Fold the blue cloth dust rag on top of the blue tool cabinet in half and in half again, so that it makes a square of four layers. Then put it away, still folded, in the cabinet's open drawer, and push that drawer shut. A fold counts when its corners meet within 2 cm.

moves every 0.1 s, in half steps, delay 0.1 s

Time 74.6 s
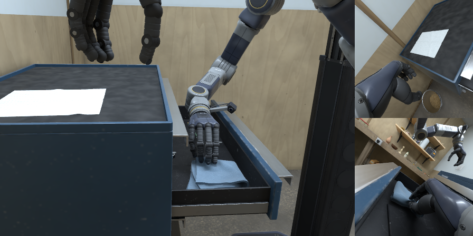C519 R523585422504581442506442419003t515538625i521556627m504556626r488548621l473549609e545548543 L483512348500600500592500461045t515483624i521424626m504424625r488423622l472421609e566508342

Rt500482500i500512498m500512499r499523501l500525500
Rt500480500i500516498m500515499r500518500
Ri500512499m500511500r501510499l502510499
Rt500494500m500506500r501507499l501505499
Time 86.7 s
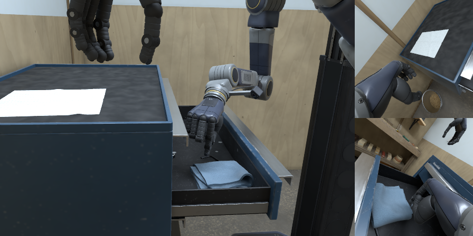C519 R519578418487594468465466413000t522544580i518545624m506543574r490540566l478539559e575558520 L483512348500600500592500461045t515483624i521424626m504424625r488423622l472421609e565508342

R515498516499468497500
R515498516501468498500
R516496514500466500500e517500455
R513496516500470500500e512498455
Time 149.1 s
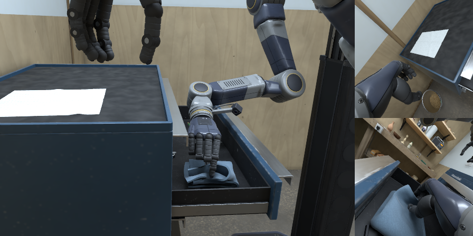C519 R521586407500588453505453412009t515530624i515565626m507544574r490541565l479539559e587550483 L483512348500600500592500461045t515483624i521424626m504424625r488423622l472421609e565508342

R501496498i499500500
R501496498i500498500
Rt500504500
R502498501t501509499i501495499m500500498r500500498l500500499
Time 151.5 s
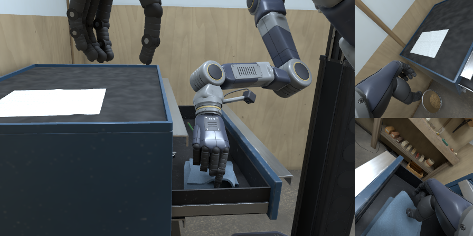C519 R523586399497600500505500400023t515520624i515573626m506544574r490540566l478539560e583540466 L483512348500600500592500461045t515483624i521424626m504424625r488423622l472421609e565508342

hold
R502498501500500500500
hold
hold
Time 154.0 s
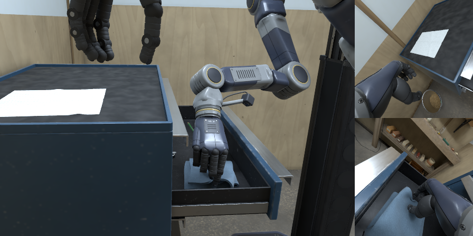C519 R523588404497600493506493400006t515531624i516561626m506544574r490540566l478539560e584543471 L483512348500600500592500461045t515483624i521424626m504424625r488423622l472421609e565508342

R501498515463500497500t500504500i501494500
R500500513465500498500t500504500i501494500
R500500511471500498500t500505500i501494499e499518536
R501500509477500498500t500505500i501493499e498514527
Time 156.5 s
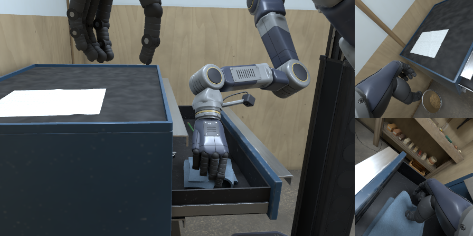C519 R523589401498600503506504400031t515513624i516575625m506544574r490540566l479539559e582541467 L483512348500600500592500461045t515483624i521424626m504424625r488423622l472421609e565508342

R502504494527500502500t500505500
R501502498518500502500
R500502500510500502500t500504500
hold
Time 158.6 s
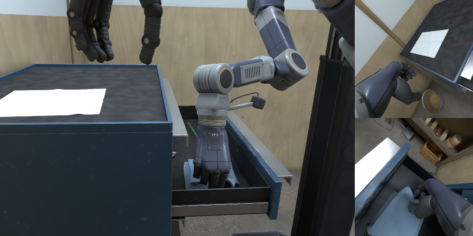C519 R522590402495593537505538408004t515533623i516560623m506544571r490540564l479539557e577533459 L483512348500600500592500461045t515483624i521424626m504424625r488423622l472421609e565508342

R502494507468500499500t500503500i500498500m500500497l500500498
R502492507465500498500t500501500i499500500m500500497r500500497l500500498e518528532
R500492506467500498500t500499501m500500497l500500498
R500494506471500498500i500502501r499501498l500501499
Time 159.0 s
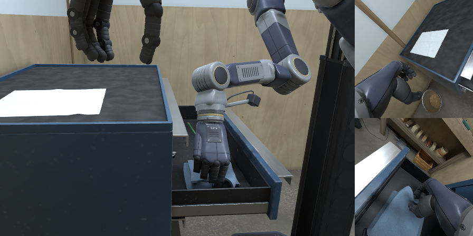C519 R523589402496598517506517402001t516535623i516559624m506544568r491540561l479539555e581538464 L483512348500600500592500461045t515483624i521424626m504424625r488423622l472421609e565508342

R500496504482500498500t500498501i500502501m500500501r499502500l500501500
Rm500500503r500501502l500500502
Rm500500504
R501500503i499501500m500500503r500500503l500499502
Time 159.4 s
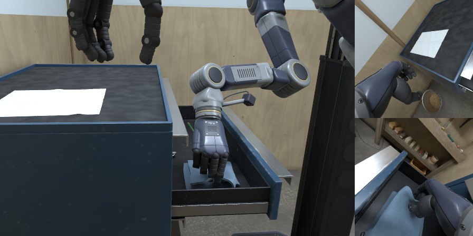C519 R523589402497600503507503400004t516534624i516561625m506544567r490541560l479540554e583541468 L483512348500600500592500461045t515483624i521424626m504424625r488423622l472421609e565508342

Rm500500503l500500502
Rt500499500r500500502
Rm500500502l501500502
R501500503r500499501
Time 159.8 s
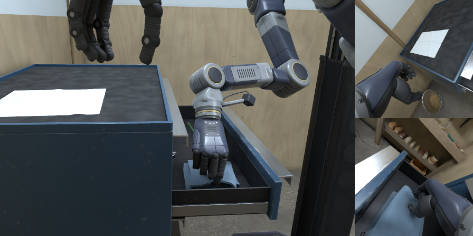C519 R522589402497600503507503400005t516533623i515562625m506543572r490540564l479540558e583541468 L483512348500600500592500461045t515483624i521424626m504424625r488423622l472421609e565508342

hold
Rm500500501r500500501
Rr500500501
hold
R502498501497502501500t500497501i500501501
R503498499496502500500t500493501i500506501m500500501r500500501l500500501
R503498499494502500500t500488501i500510501m500500502
R501498496493502502500t500488501i500510500r500500501
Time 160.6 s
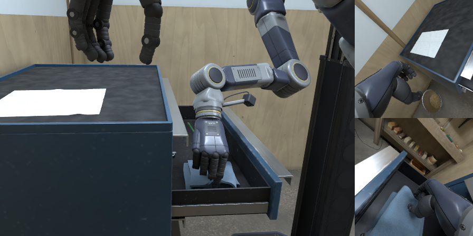C519 R523589402497600501506502400007t515531624i515564626m506543573r490540565l479540558e583541468 L483512348500600500592500461045t515483624i521424626m504424625r488423622l472421609e565508342

R501498496496500500500t500489500
R501498496500500500500t499492500
R503500492508500501500
R503504491519500501500
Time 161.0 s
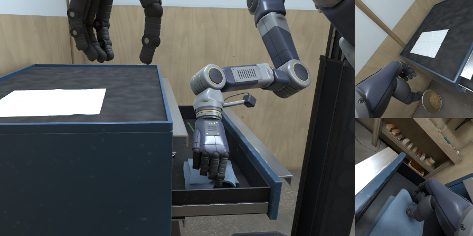C519 R523588400497600499505499400025t515519624i515574626m506543574r490540566l479540559e584541469 L483512348500600500592500461045t515483624i521424626m504424625r488423622l472421609e565508342

R503506491525500501500
R502506494529500502500
R501504498525500503500t501501500
hold
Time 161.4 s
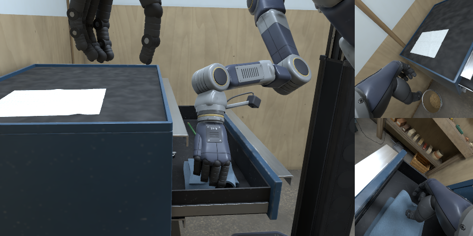C519 R523590399496599517505517402028t514516625i515574626m506543574r490540566l479540559e581537463 L483512348500600500592500461045t515483624i521424626m504424625r488423622l472421609e565508342

Rt501502500
hold
Rt500503500
R502496501
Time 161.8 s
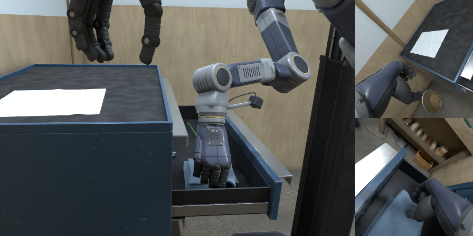C519 R523590399496598522505522403026t515517625i515574626m506543574r490540566l479540559e580536462 L483512348500600500592500461045t515483624i521424626m504424625r488423622l472421609e565508342

R502490501500498500500t500503499
R503488503
R505494508
R507502511t500499501
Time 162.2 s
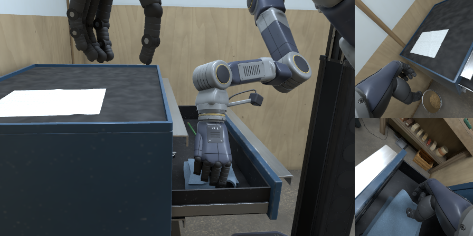C519 R523588399495598522506522403023t515520624i515574626m506543574r490540566l479540559e580535461 L483512348500600500592500461045t515483624i521424626m504424625r488423622l472421609e565508342

R505510508t500499501
R503510503
hold
hold
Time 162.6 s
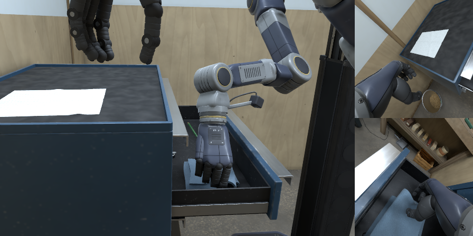C519 R524590400495598522506522403024t515519625i515574626m506543574r490540566l479540559e581536463 L483512348500600500592500461045t515483624i521424626m504424625r488423622l472421609e565508342

hold
R500498504503500499500t500506500i500494500
R500496506506500500500
R499498508508500501500
R501500509511500500500t500505500i500494500
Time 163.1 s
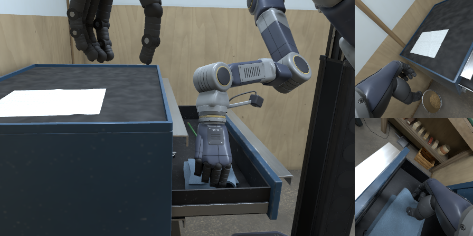C519 R523590401495597525506525403017t515524625i515569626m506543574r490540566l479540559e580536462 L483512348500600500592500461045t515483624i521424626m504424625r488423622l472421609e565508342

R502500507511500500500t500505500i500494500
R502498507508500501500t500505500i500494500
R501496509502500501500t499505500i500494500
R501494509494500500500t499505500i500494500
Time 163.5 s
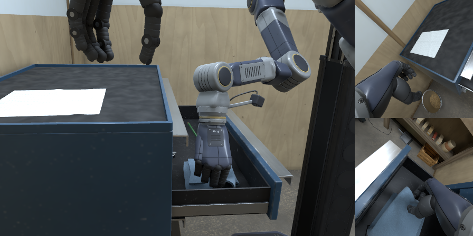C519 R523590403495595531506532405009t515529625i516563626m506543574r490540566l479540559e579535461 L483512348500600500592500461045t515483624i521424626m504424625r488423622l472421609e565508342

R502494511481500499500t500505500i501494500
R501494513471500498500t500505500i501493500e516528532
R501494515465500498500t500506500i501493500
R501494515465500498500t500506500i501492499
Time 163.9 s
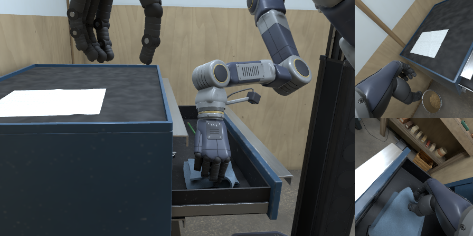C519 R523589404497599516506516401001t515534625i516557627m506543574r490540566l479540559e582538465 L483512348500600500592500461045t515483624i521424626m504424625r488423622l472421609e565508342

R501496513462500499500t500507499i501491498
R500498513462500499500t500508499
R500498511463500497500t500507498i501493498
R501498509463500497500t501511497i502489497m500500499r500500499l500500499
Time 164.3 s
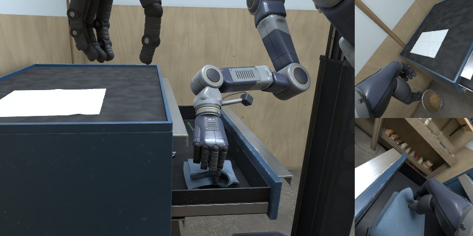C519 R523588405498599488506488401000t515536626i516555627m506543574r490540566l479540559e586544473 L483512348500600500592500461045t515483624i521424626m504424625r488423622l472421609e565508342

R501500509465500498500t502515495i503484495m500500497r500500497l500500497
R501500509471502498500t502516495i503482494
R502500507482502498500t501516495m500500497r500500497
R501500503494500500500m500500497r500500497l501501498
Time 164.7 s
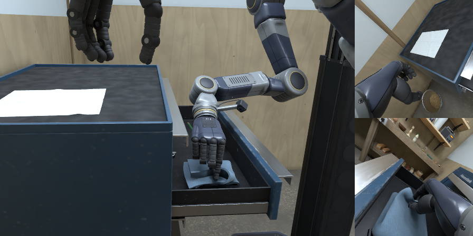C519 R523587406499594465505465406000t516537625i517555627m506543572r490540563l479540557e587548481 L483512348500600500592500461045t515483624i521424626m504424625r488423622l472421609e565508342

R502500501m500500497l501501498
Rm500500497r500500497l501501498
Rm500500497r500500497l500500498
Rm500500497l500500498
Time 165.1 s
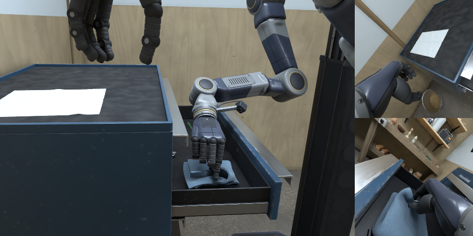C519 R523587406499593464505464407000t516537625i517554626m506543568r491540560l479541554e587549481 L483512348500600500592500461045t515483624i521424626m504424625r488423622l472421609e565508342

R503494503m500500497r499501497l500500498
R502488507m500500497l500501498
R502478511502498501500m500501498
R503470516502496501500r500501499
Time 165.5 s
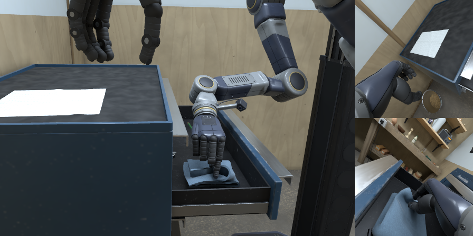C519 R523586407499593464505464407000t516537625i517554626m507543564r490541557l479541552e588549481 L483512348500600500592500461045t515483624i521424626m504424625r488423622l472421609e565508342

R501466520504496501500m500501499r500502499
R500468523506496500500m500501499
R501470526508494501500
R501472526508494501500
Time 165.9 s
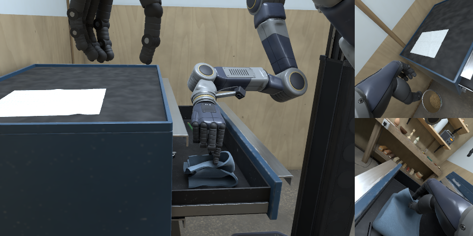C519 R523579411500595468509468406000t516537626i517554626m506545563r490543556l478541551e587549481 L483512348500600500592500461045t515483624i521424626m504424625r488423622l472421609e565508342

R498472527508496501500
R500474530508496501500
R501478532510496502500
R501480532512496502500
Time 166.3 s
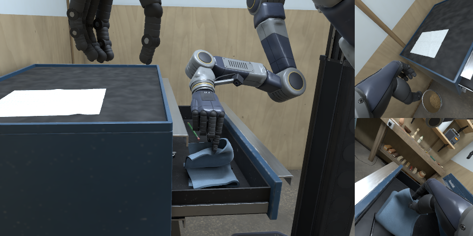C519 R523573417500597474512474404000t516537626i517554626m506545563r490543556l478541551e586549480 L483512348500600500592500461045t515483624i521424626m504424625r488423622l472421609e565508342

R500482534513496500500
R499486536513496500500
R500490534510496502500
R501494532510496502500
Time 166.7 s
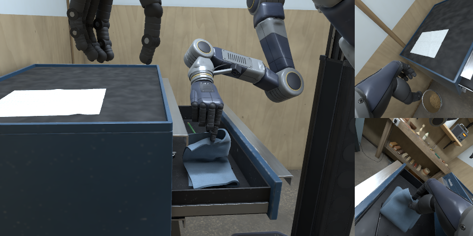C519 R522570425499599483515483403000t516536626i517554626m506545563r490543556l478541551e584548479 L483512348500600500592500461045t515483624i521424626m504424625r488423622l472421609e565508342

R500500528508496501500
R499502521506496500500
R501502513504498500500
R502500507
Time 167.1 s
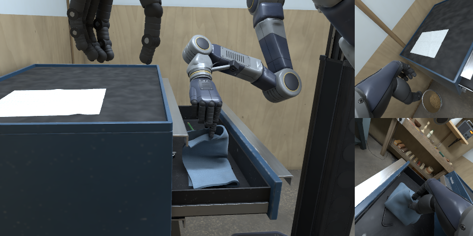C519 R522570430499599489518489402000t516536626i517554626m506545563r490543556l478541551e582549480 L483512348500600500592500461045t515483624i521424626m504424625r488423622l472421609e565508342

hold
hold
hold
hold
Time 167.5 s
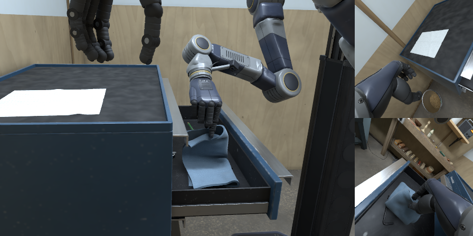C519 R522570430499599489518489402000t516536626i517554626m506545563r490543556l478541551e582549480 L483512348500600500592500461045t515483624i521424626m504424625r488423622l472421609e565508342

hold
hold
R504504495494500500500
R505508487487500500500
R506514479479500499500e508508520
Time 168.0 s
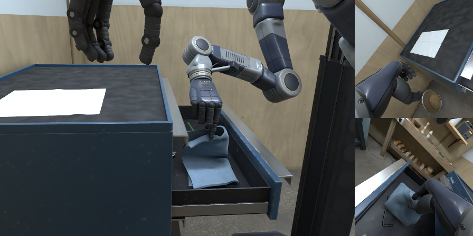C519 R522571429500599486517486402000t516536626i517554626m506545563r490543556l478541551e583549480 L483512348500600500592500461045t515483624i521424626m504424625r488423622l472421609e565508342

R506516472475500499500
R506520472474500497500
R506522472474500497500
R505522474474500497500
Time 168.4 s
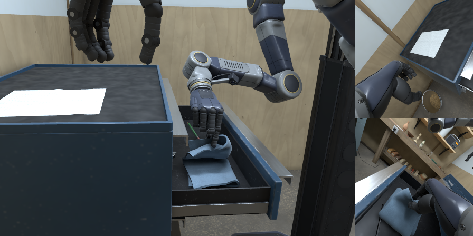C519 R523575422502595469517469407000t516537626i517554626m506545563r490543556l478541551e585551484 L483512348500600500592500461045t515483624i521424626m504424625r488423622l472421609e565508342

R505522476475500497500
R504522478478500496500
R503524480482500498500
R502524482485500499500
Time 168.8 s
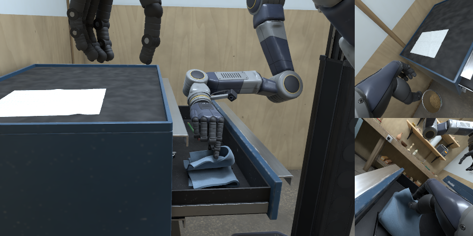C519 R524580416504588453516453413000t516537626i517554626m506545563r490543556l478541551e586551486 L483512348500600500592500461045t515483624i521424626m504424625r488423622l472421609e565508342

R503522486490502498500
R503518491
R505514493497500501500
R501512496
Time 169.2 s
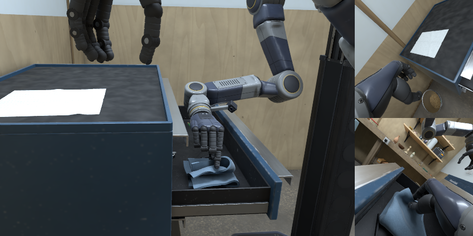C519 R524584413505585448515448416000t516537626i517554626m506545563r490543556l478541551e586551486 L483512348500600500592500461045t515483624i521424626m504424625r488423622l472421609e565508342

R501508498
hold
hold
hold
R502500501499498497500t500513496i501487496m500500501r500500501
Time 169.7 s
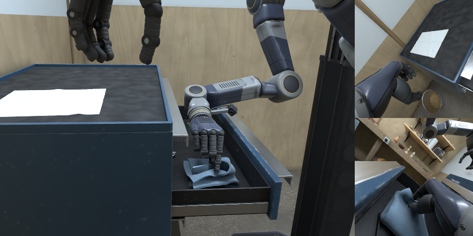C519 R524586412504585447515447416000t516537626i517554626m506545563r490543556l478541551e586551485 L483512348500600500592500461045t515483624i521424626m504424625r488423622l472421609e565508342

R503500499t500500498i499502499m500499505r500498503l500499501
R503498497t500485499i498520501m500499509r500498505l501498506
R503496497t500479499i498524499m500501508r500498508l501498507
R503496497t500479499i499522498m500501504r500499507
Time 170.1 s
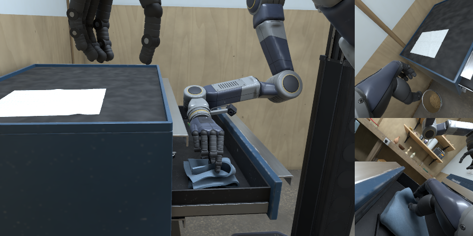C519 R525586411506585447515447417008t515531625i516564627m507544569r490541560l479540554e585551485 L483512348500600500592500461045t515483624i521424626m504424625r488423622l472421609e565508342

R503496497t500486499i500509498m500500502l500500504
R503496497t500490499i500501499m500499503r500500502l500500502
R503496497t500493500
R501496496
